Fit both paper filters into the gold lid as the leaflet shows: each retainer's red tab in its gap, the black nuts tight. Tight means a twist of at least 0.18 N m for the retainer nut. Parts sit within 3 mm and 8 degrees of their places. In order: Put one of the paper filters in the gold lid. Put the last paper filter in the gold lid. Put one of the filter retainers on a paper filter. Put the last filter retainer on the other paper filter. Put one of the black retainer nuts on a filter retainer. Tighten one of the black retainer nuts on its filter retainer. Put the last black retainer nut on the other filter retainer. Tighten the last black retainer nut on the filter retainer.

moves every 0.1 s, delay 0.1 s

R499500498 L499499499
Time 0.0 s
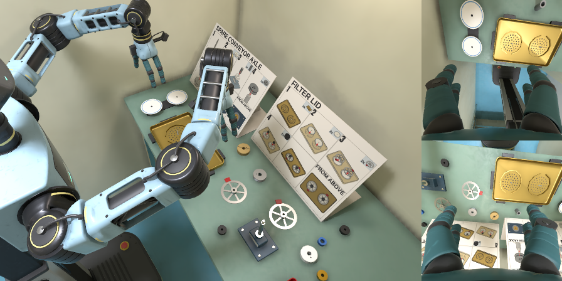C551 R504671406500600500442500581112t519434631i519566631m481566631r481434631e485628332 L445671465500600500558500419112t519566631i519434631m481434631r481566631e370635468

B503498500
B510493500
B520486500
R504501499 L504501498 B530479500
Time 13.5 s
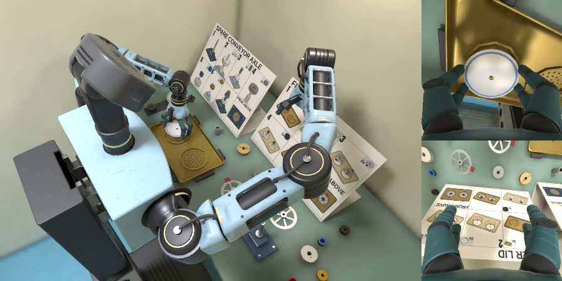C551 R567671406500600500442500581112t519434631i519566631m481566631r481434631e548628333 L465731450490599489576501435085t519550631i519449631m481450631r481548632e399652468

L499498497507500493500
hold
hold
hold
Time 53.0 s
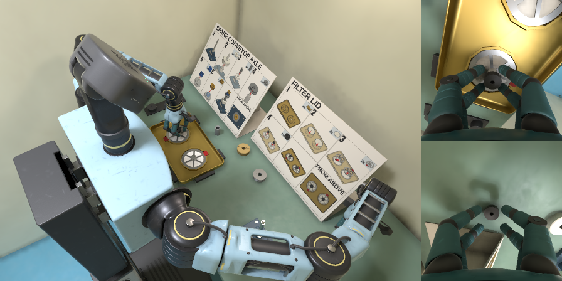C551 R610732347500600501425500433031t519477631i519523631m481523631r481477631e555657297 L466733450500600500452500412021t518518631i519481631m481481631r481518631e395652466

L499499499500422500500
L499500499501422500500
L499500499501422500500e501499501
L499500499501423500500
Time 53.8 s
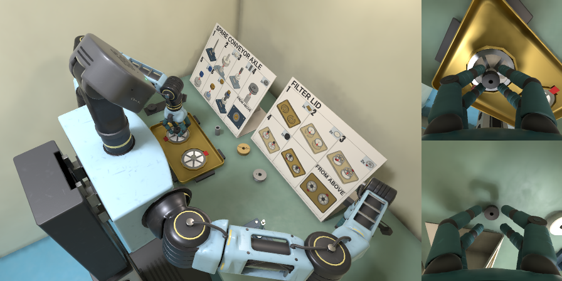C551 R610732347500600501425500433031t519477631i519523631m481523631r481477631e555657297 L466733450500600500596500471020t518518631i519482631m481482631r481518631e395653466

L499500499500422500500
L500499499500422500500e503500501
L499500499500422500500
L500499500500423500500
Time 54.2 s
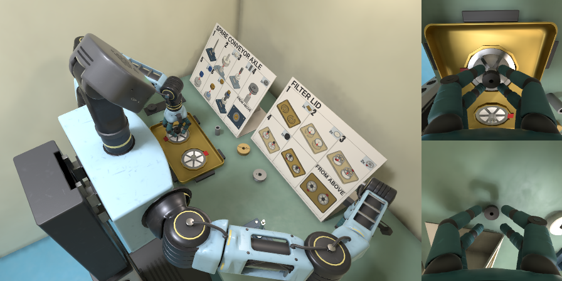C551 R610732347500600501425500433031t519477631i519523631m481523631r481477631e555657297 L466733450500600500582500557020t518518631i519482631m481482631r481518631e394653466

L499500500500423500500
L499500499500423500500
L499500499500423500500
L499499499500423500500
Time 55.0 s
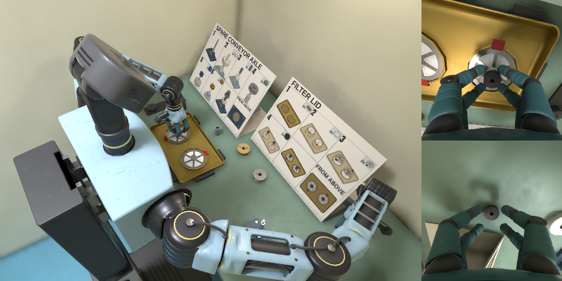C551 R610732347500600501425500433031t519477631i519523631m481523631r481477631e555657297 L466733450500600500429500570020t518518631i519482631m481482631r481518631e395653466

hold
hold
hold
hold
L499499499t500495500i500505500m500505500r500495500
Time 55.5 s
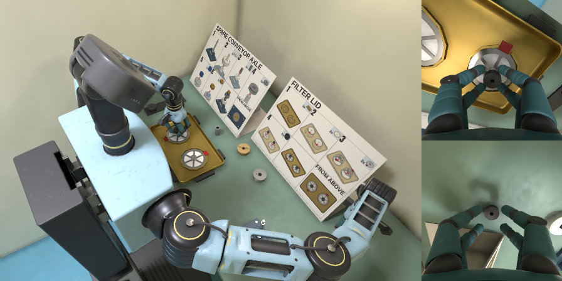C551 R610732347500600501425500433031t519477631i519523631m481523631r481477631e555657297 L466733450500600500418500558020t518518631i519482631m481482631r481518631e395653466

L498499499
Lt500495500i500505500m500505500r500495500
Lt500494500i500505500m500505500r500495500
L499500499t500494500i500505500m500505500r500495500
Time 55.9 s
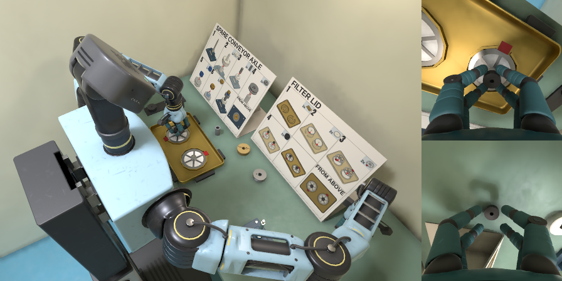C551 R610732347500600501425500433031t519477631i519523631m481523631r481477631e555657297 L465733450500600500419500558011t518513631i519486631m481487631r481513631e394653466

Lt500494500i500505500m500505500r500495500
Lt500494500i500501500m500506500r500500499
L499500499500505500500m500507499
L499500499500525500500t500497498i500504498m500504498r500495498
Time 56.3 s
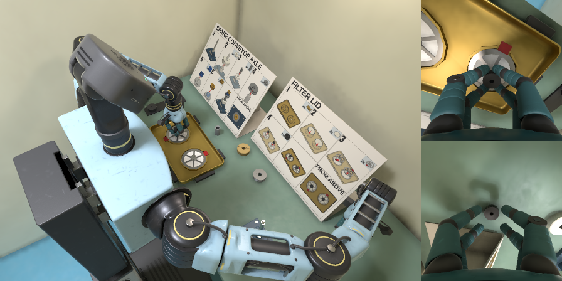C551 R610732347500600501425500433031t519477631i519523631m481523631r481477631e555657297 L465733450500600500419500558003t519508632i519489632m481489632r481512632e394653466

L499500499500549500500t500493496i500510496m500510495r500488496
L499500499500567500500t500490494i500516493m500515492r500482493
L499500499500575500500t499489494i500517492m500517491r500482492
L499499499500577500500t499490495m500516492
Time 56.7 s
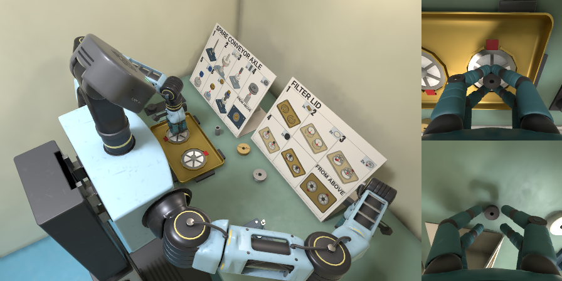C551 R610732347500600500425500433031t519477631i519523631m481523631r481477631e555657297 L465733450500600500460500592000t519505630i519492630m481493630r481508630e394653466

L499499499500578500500
L499499499500578500500i500514493e503496502
L499499499501577500500
L500499499501577499500
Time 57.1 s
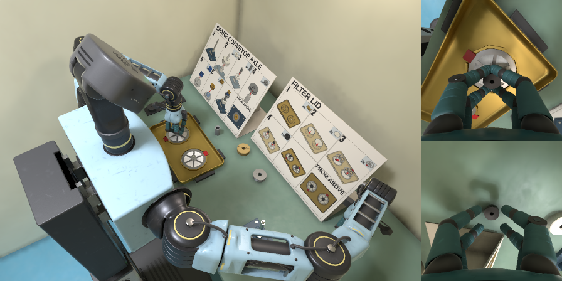C551 R610732347500600501425500433031t519477631i519523631m481523631r481477631e555657297 L465733450500600500547501588000t519504630i519493630m481494630r481507630e394653466

L500499499500577499500
L500499499500578500500
L499499500500578500500
L499499499500578500500
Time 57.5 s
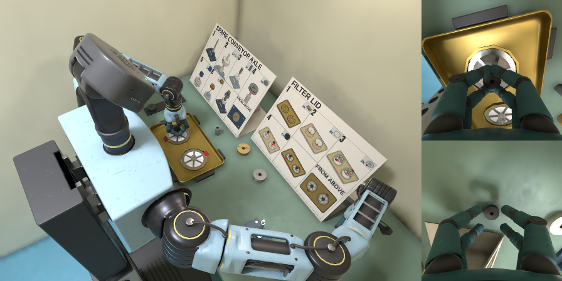C551 R610732347500600501425500433031t519477631i519523631m481523631r481477631e555657297 L465733450500600500598500520000t519504630i519493630m481494630r481507630e395653466

L499499499500577500500
L499499499500577500500
L499499499500577499500
L499499499500578499500e502497501
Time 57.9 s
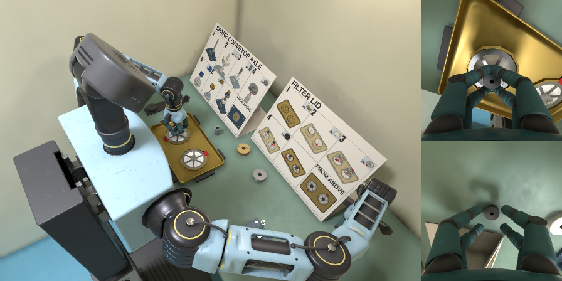C551 R610732347500600501425500433031t519477631i519523631m481523631r481477631e555657297 L465733450499600500577500436000t519504630i519493630m481494630r481507630e395653466

L499499499500578499500
L499499499500578500500
L499499499500577500500
L499499499500577500500
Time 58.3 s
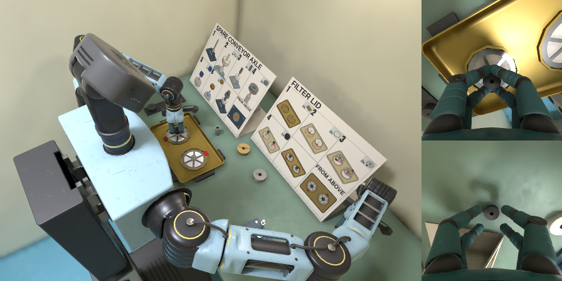C551 R610732347500600501425500433031t519477631i519523631m481523631r481477631e555657297 L465733450500600500498500400000t519504630i519493630m481494630r481507630e395652466

L499499499500577500500
L499499499500578500500
L499499500500578500500
L499499500500578500500
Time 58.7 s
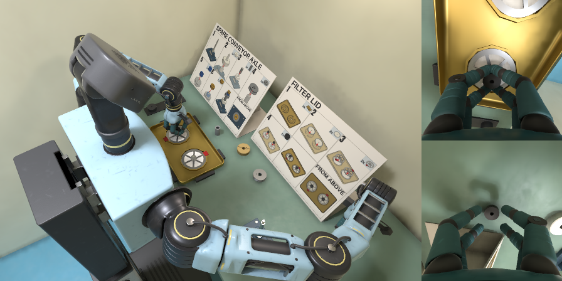C551 R610732347500600501425500433031t519477631i519523631m481523631r481477631e555657297 L465733450500600500421500439000t519504630i519493630m481494630r481507630e395652466

L499499500500573500500e503496502
L499499500500553500500
hold
hold
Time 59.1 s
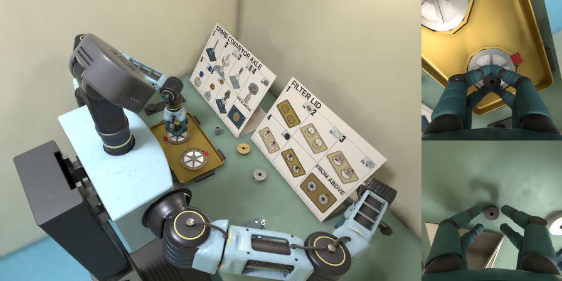C551 R610732347500600501425500433031t519477631i519523631m481523631r481477631e555657297 L465733450500600500400500510000t519504630i519493630m481494630r481507630e395652466

Lt499493497i500512494m500512494r500488494
Lt499495498i500509496m500510496r500490496
hold
Lt499496498i500508496m500508496r500492496
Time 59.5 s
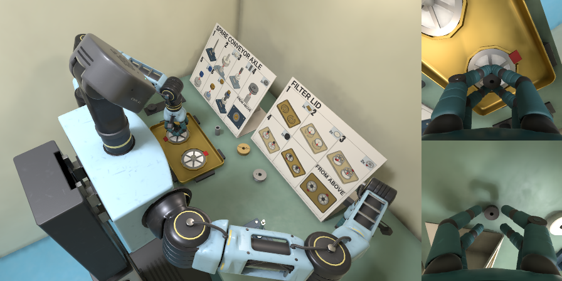C551 R610732347500600501425500433031t519477631i519523631m481523631r481477631e555657297 L465733450500600500401500514000t519505630i519493630m481493631r481508630e395651466

Lt499503500i500500499m500501499r500499499
Lt499510501i500492501m500492500r500507500
Lt499512501i500490501m500489501r500510501
L499499499500487500500t499513501i500489501m500489500r500511501
L499500499500464500500t499510501i500490501m500490501r500509501
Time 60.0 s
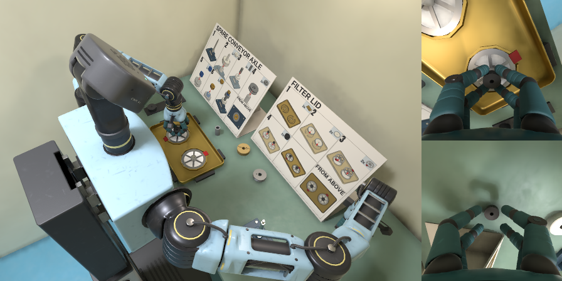C551 R610732347500600501425500433031t519477631i519523631m481523631r481477631e555657297 L465733450500600500401500513012t519514631i519486631m481486631r481514631e395651466

L499500499500441500500t500503500i500496500m500496500r500503500
L500500499500428499500t500499500i500499500m500499500
L499499500500424499500i500502500m500501500
L499499499500423500500r500499500
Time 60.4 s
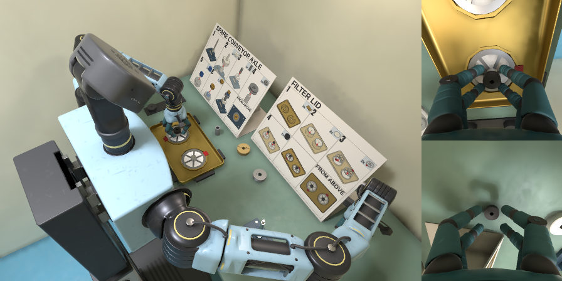C551 R610732347500600501425500433031t519477631i519523631m481523631r481477631e555657297 L465733450500600500413500451023t518519631i519480631m481480631r481519631e395652466

L499499500500423500500
L499499499500423500500m500501500
L499499500500423500500
L499499499500422500500e501499501
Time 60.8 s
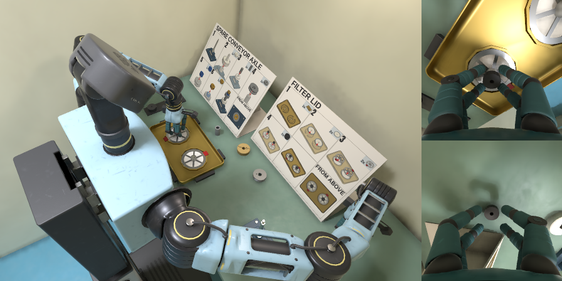C551 R610732347500600501425500433031t519477631i519523631m481523631r481477631e555657297 L465733450500600500482500402020t518518631i519482631m481482631r481518631e395652466

L499499500500422500500
L500499499501422500500
L499500499501423500500
L499500499500423500500
